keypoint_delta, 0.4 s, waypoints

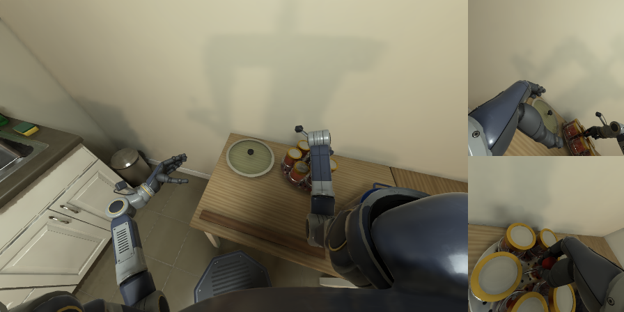R 387 616 461, -1 100 -2, 83 1 56, 0, tips 17 37 123, 26 55 126, 6 49 122, -10 42 56, -22 42 51. L -195 508 333, 96 7 26, 26 0 -97, 96, tips 16 12 122, 21 -106 124, 4 -106 125, -12 -107 121, -28 -105 102. Base. Camera 742, 0 79 61, 100 0 0

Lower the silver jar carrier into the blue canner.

R509342485500500506503499501t503534482i492477489m499489494r500500500l500500500 L499500498500499500500499500t500500501i500500500m500500500r500500500l500500500 B500500500
